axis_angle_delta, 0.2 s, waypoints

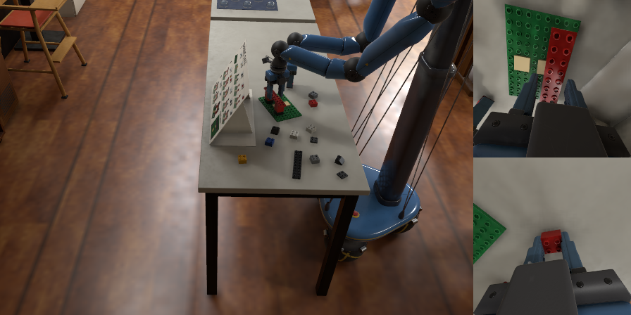R 446 -220 21, 0 0 -100, -16 -99 0, 30. L 539 -32 78, 0 0 -100, 92 39 0, 46. Base. Camera 777 1620 1203, -4 -74 -67, -100 2 4

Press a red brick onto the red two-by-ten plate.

right position: 0.0 0.0 0.0; gripper: 0.0
left position: 0.0 0.1 1.3
base: 0.0 0.0 0.0
